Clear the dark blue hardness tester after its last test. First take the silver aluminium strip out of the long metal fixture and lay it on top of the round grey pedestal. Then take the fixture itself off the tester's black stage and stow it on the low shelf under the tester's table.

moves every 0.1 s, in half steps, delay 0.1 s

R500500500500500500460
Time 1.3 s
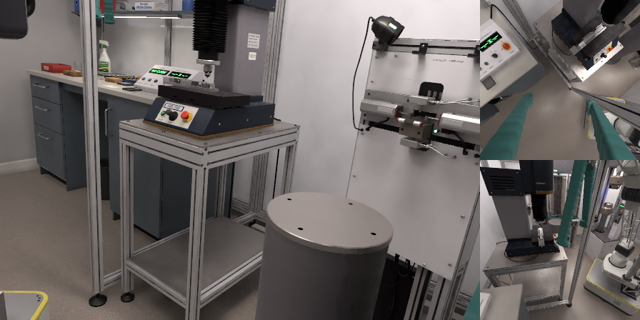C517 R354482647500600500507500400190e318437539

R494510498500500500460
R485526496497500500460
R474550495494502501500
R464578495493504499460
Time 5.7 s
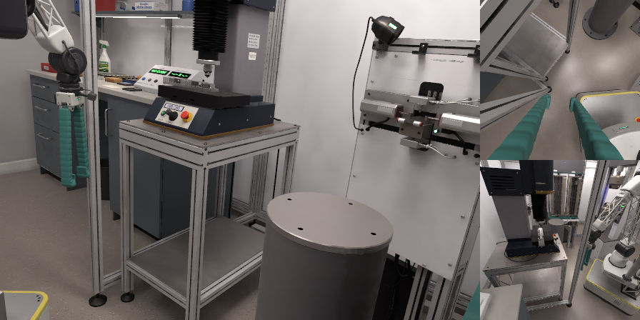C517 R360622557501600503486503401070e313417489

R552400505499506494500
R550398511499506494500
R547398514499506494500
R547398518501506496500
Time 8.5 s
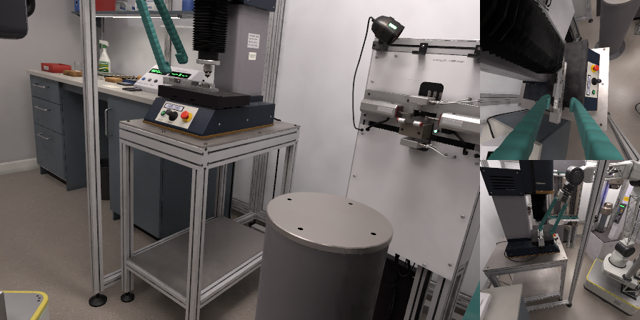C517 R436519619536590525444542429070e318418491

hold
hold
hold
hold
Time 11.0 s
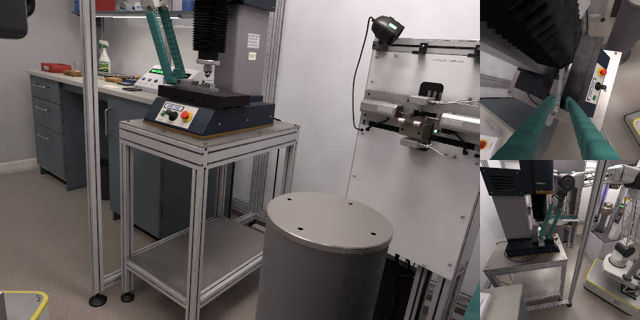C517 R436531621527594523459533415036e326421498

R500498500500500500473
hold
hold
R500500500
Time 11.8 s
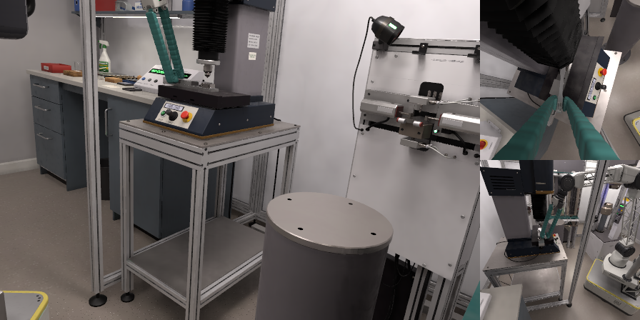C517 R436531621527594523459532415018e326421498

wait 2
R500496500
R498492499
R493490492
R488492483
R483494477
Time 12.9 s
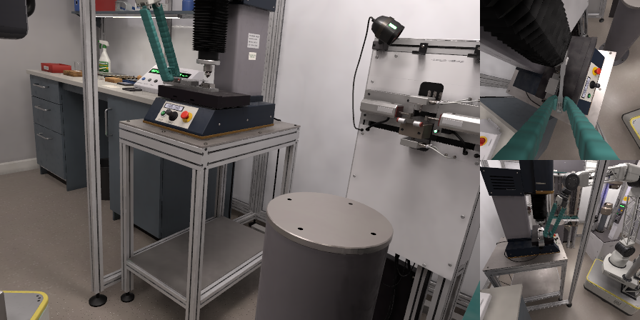C517 R432529615527593524459533415018e321419492

R497500498
hold
hold
R493498477499500502500
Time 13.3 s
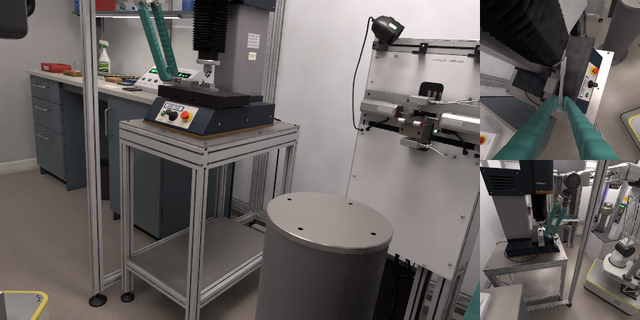C517 R431529614527594523459532415018e321419492

R487496452496500502500
R487488422495498504500
R493488401492498504500
R506490391491498505500
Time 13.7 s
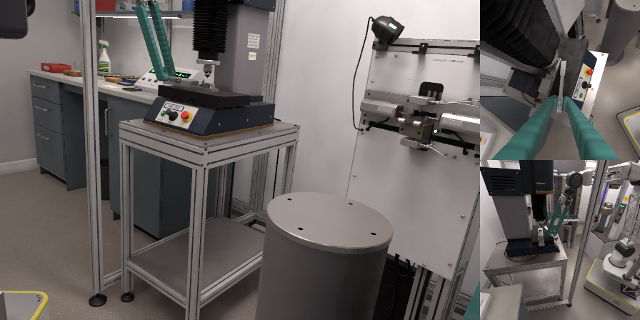C517 R429528605525594522459531414018e318417486

R520494389489500507500
R535500393488500506500
R542500396488500503500
R548504398488500503500
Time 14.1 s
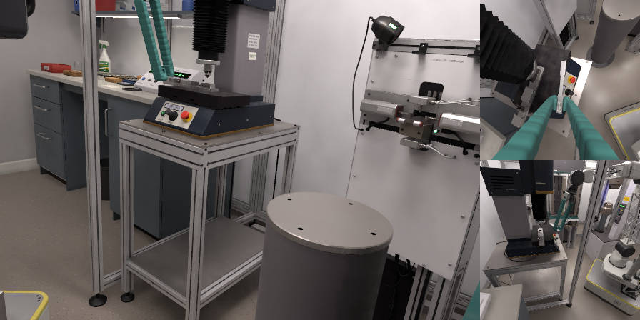C517 R433527582521596518460526412018e316415477

R553508399489500504500
R557512403490500503500
R559514404489500501500
R562516407489500501500
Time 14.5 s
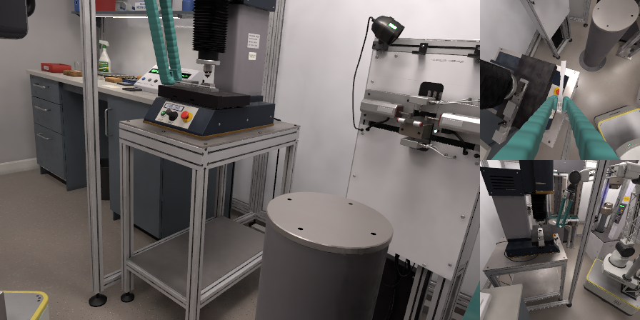C517 R443528561517597514460520411018e320415474

R565518409489500501500
R567522410489500501500
R569524411490500500500
R569524411492500501500
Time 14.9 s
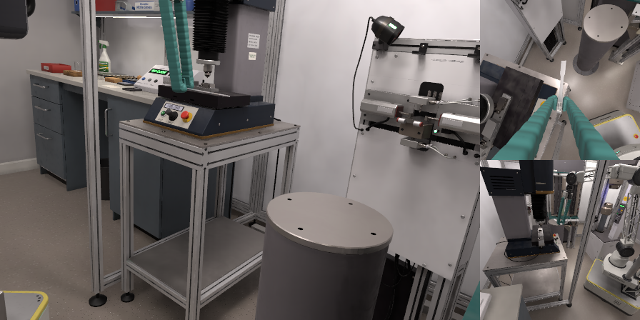C517 R457532542515598509460515410018e328417472

R567524413492500501500
R569528414492500501500
R570528415491500498500
R572532417493500499500
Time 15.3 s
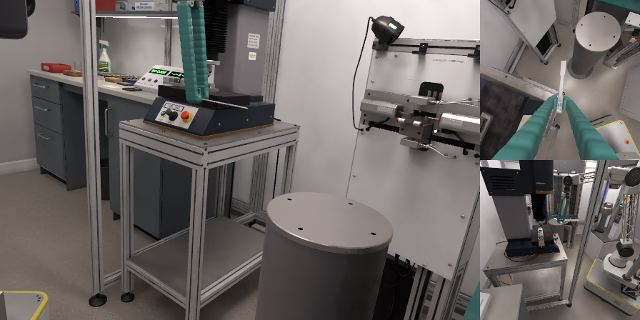C517 R471537524512599506460511409018e339419471

R571532418493498499500
R572534419493498499500
R570532420493500499500
R571534418493500499500
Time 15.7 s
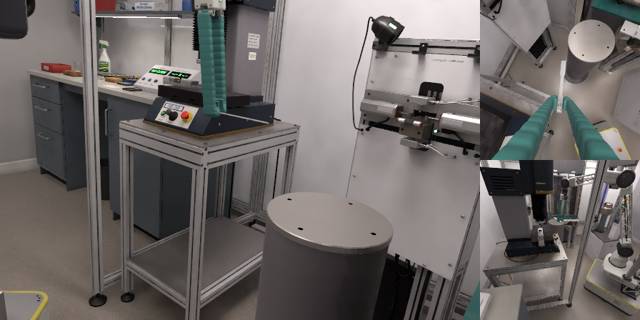C517 R486544506511599503461507408018e351424469

R571536421493500499500
R570538423
R570540423496500499500
R571538421496500499500
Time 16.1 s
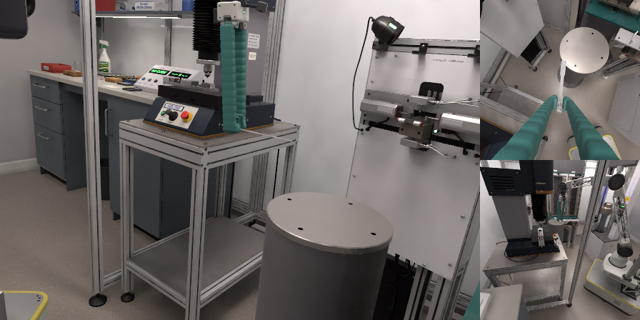C517 R501552490509600501461504408018e366430466

R570542423494500498500
R570542423494500498500
R570542425
R570546425
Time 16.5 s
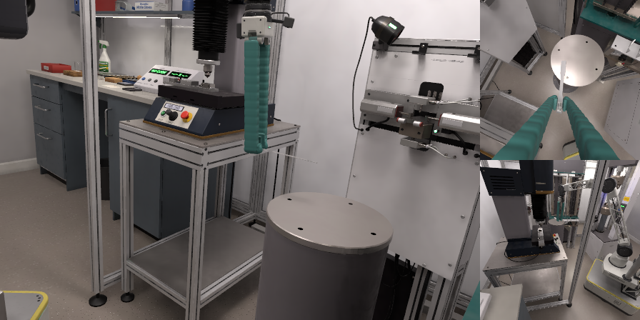C517 R516560473508600499461502408018e380437461

R569548427497500498500
R569550427
R568550429497500498500
R559548437497500498500
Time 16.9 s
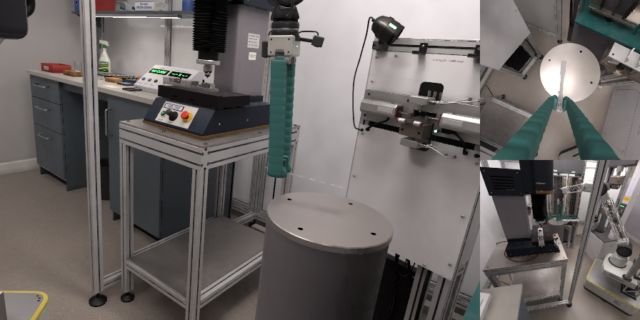C517 R530570458507600498461501408018e395447455

R549544447
R538534461
R526528472
R511522486
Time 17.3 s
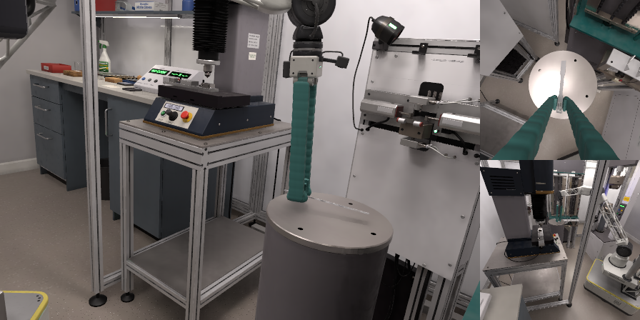C517 R541580446507600497461500408018e406456450

R504518495
R500512500
R500508500
hold
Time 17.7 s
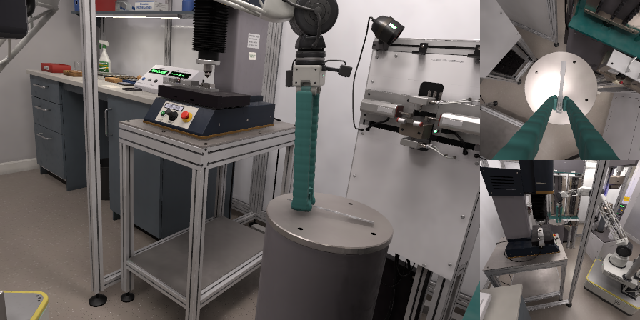C517 R543584444508600497461500408018e407457450

hold
hold
R500500500500500500515
hold
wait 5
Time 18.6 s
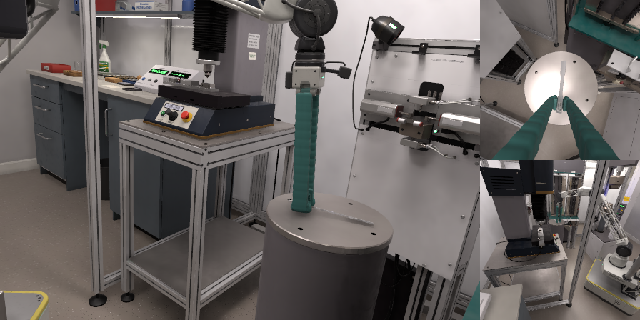C517 R543584444508600497461500408018e407457450

hold
hold
hold
hold
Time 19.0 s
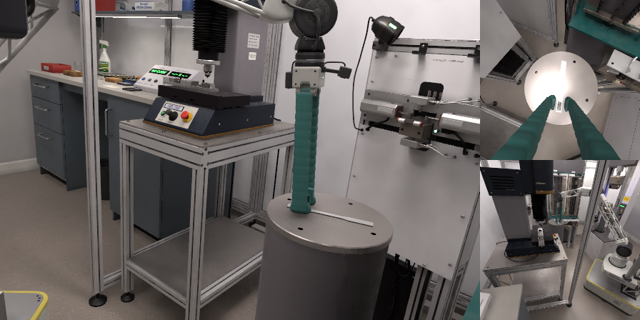C517 R543584444508600497461500408033e407457450

hold
R499486502
R498470503
R489452514499496492500
R479442527497494485535
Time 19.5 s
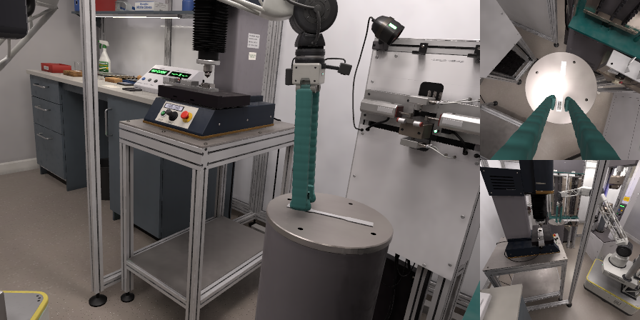C517 R543581445509600497461500408033e407457450

R465424539495492481500
R458422548495488481500
R449426559496486479500
R443436567496486482500
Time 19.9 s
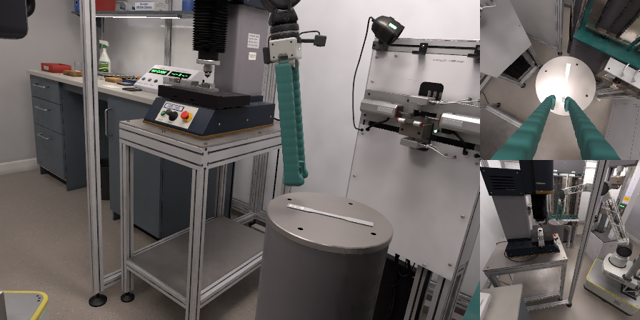C517 R537567452521598494467502405034e387442454

R438450573497484485500
R435458574498484486500
R432462574498484486500
R433464577498482486500
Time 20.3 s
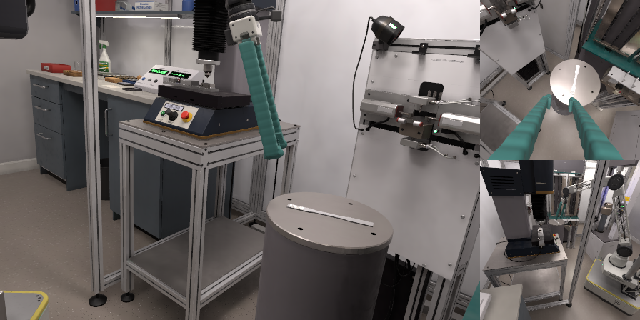C517 R524556467535593494478502402066e362428459

R434466578499482484500
R433466577501482486500
R433466577501480486500
R433466577502480484500
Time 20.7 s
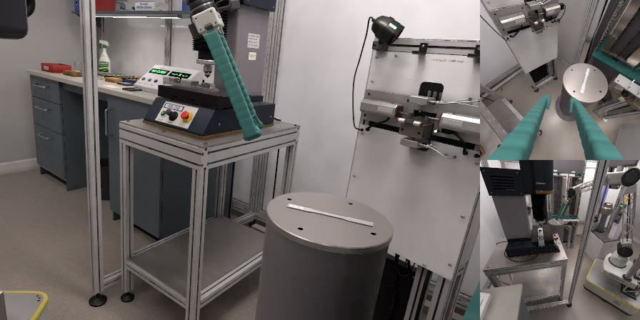C517 R510549483547588497491502400068e339419462

R433466577504480485500
R432468579504480485500
R433470580504478485500
R433470580504478485500
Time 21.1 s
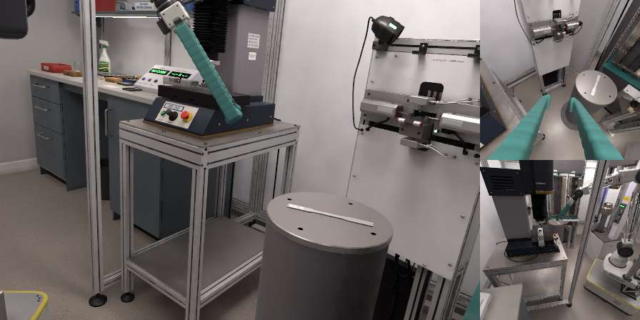C517 R495542500558581505505502400068e318413460

R433474580505478486500
R434476583507478485500
R435476584507476485500
R435478584505476486500
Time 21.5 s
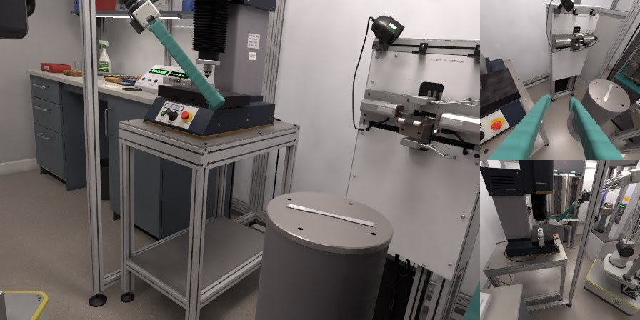C517 R481536517567573515520502402068e300411456

R434480585505476486500
R434484588507476485500
R434486588508476486500
R435488591507476488500
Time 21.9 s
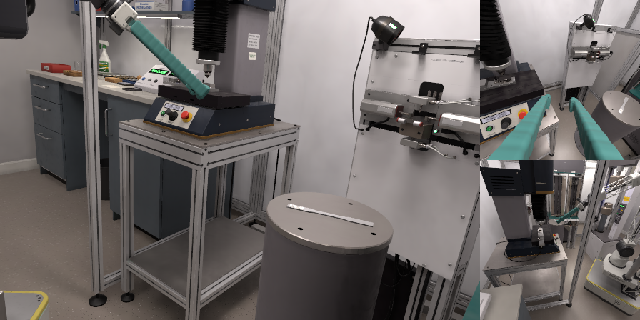C517 R468531534572564528536501407068e288411451

R432490594507476488500
R431494599509476489500
R432494601510476487500
R428498606509476489500
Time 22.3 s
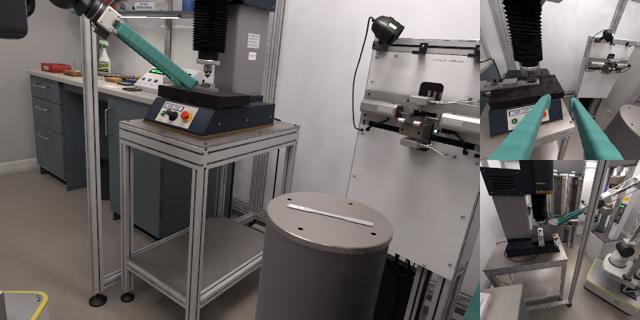C517 R455528551572555542550501414068e281411447

R430498607509476489500
R432496607510476490500
R438500609510474490500
R450500610510474490500
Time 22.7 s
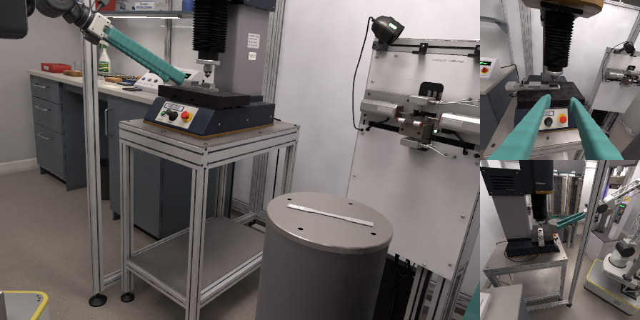C517 R441526571569547556563500422068e280411446

R474504612510476490500
R495506608511478493500
R512508593509482495500
R520506569508488496500
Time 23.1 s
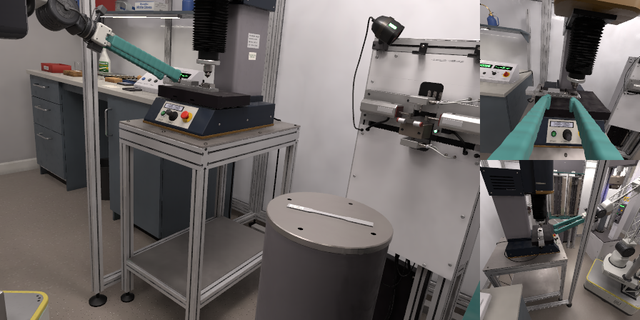C517 R435526593562539568574499432068e289411453

R521506544505492496500
R515504527505494496500
R509500515
R505502506
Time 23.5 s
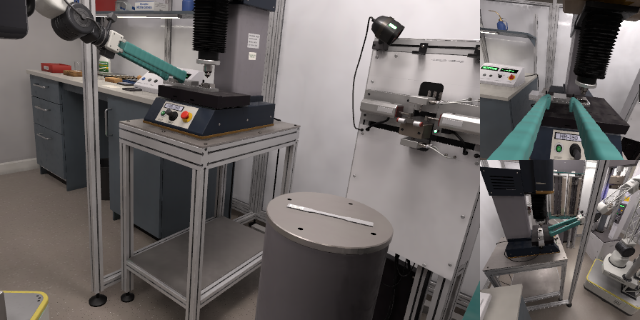C517 R438527604559535573578500437068e298411461

hold
hold
hold
R520504523
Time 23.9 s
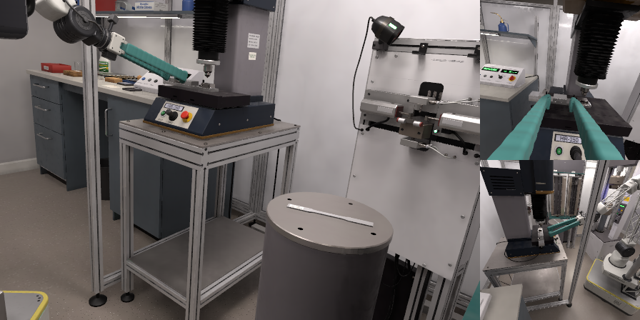C517 R438527605559534573578500437068e300411462

R539508545
R544514554
R537506547
R531506539
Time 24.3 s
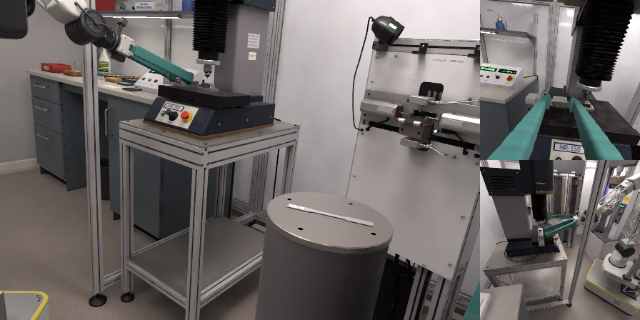C517 R444529612559535573578500438068e307412468

R524504528
R515500519
R510500513
hold
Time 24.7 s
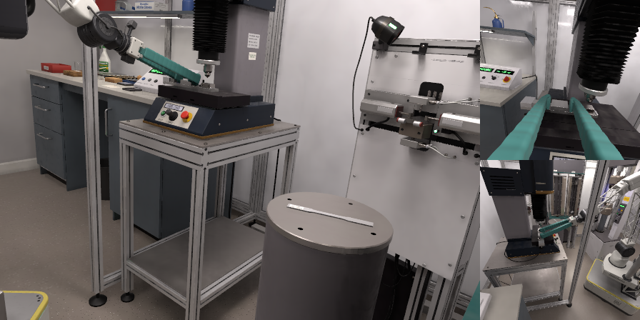C517 R450530619559535573578500437068e313414474

R502500501
R500500500500500500477
hold
hold
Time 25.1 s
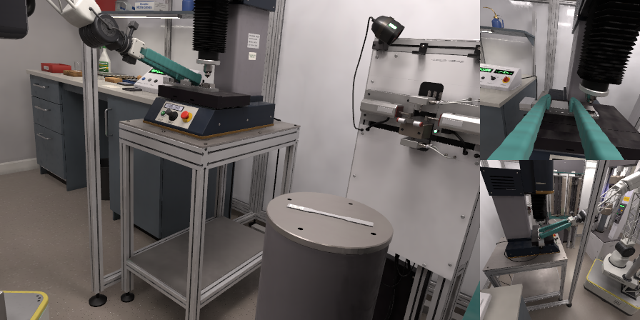C517 R450530620559534573578500437068e313414475

hold
hold
hold
hold
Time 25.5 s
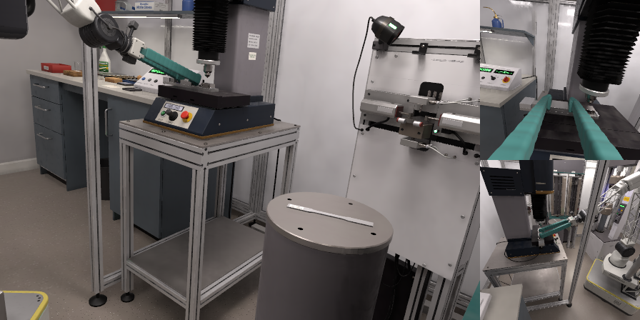C517 R450530620559534573578500437062e313414475

hold
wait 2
R500496500
R500492500
R496486495
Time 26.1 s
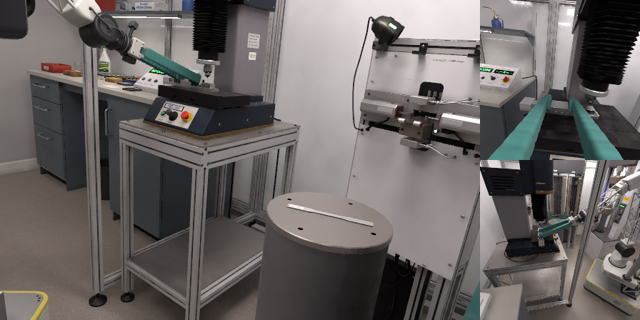C517 R450530620559535573578500437061e313414474

R491484488
R483486479
R476490472
R473492464
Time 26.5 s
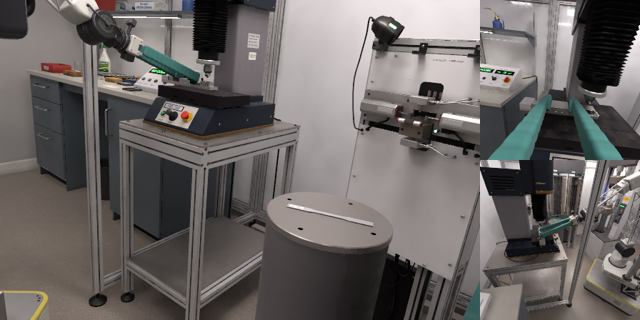C517 R449528618559535573578500437061e310413472

R471494465
R482496478
R493498492
hold
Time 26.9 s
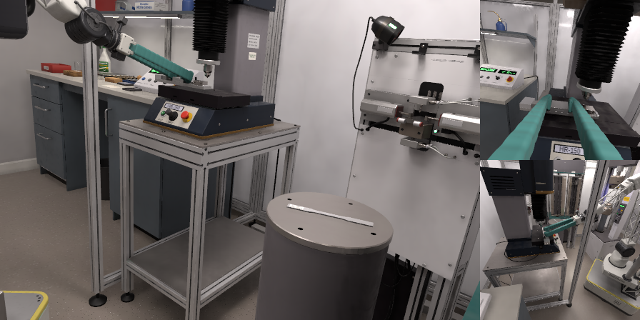C517 R443527611559534573578500437061e305412467

hold
hold
hold
R484496478
R467496457
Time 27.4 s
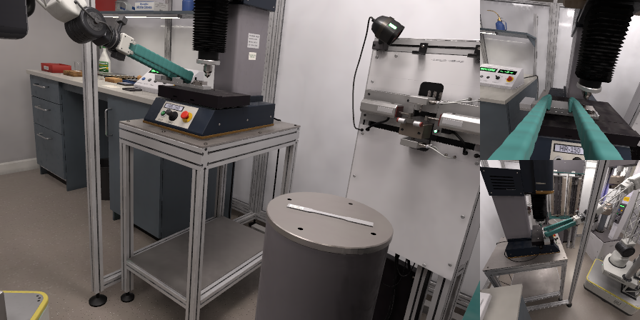C517 R443528611559535573578500437061e305412467

R453492430504502498500
R448496417501504498500
R444498406500504500500
R444508406494502505500
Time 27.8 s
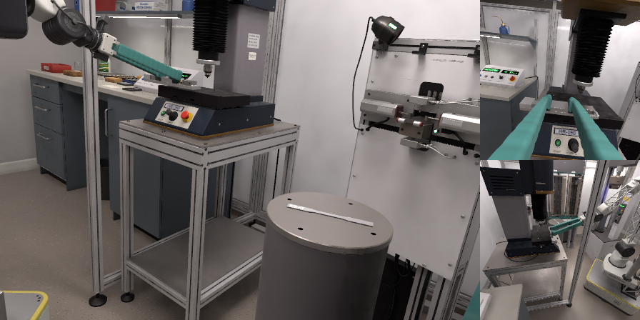C517 R433527596560532573577500436061e295411458

R445520407491500508500
R447530408490500510500
R454544416489500511500
R457556421486500515500
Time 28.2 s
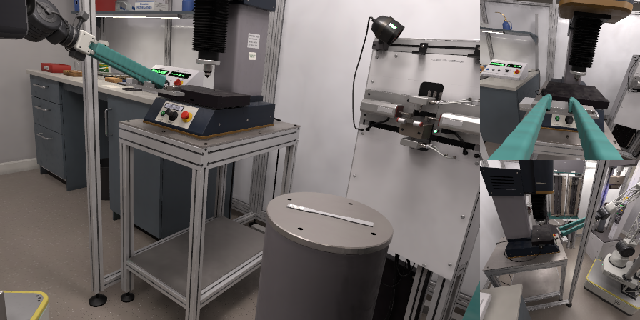C517 R422532577557539572578501437061e279411445

R464568429485498516500
R469578436484496518500
R479592446484494518500
R484598455484494518500
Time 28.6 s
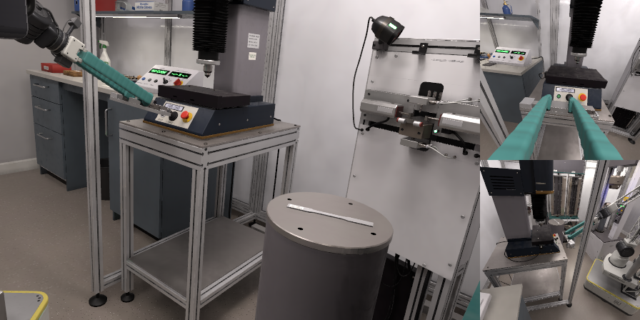C517 R414548563549552570580504440061e272411443

R491604465484494518500
R494608475485494516500
R499612484485492516500
R503610490486490515500
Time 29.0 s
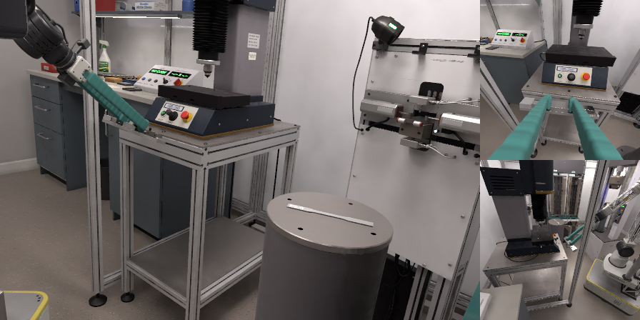C517 R412570556539564566583508444061e285411450

R506608495489490514500
R508608499491490511500
R512606501494490508500
R514602505495490506500
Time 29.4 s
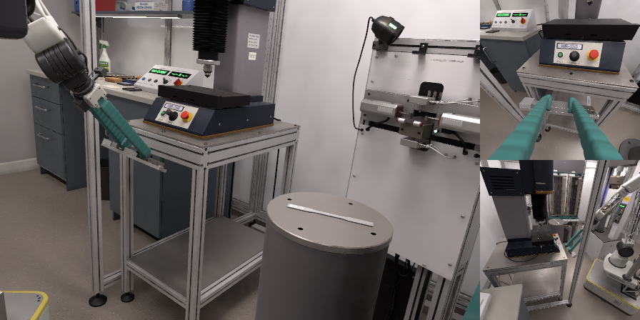C517 R413593556527571564586512451061e311412460

R515598509496490505500
R517596513499490504500
R517592513500490503500
R518588516502490501500
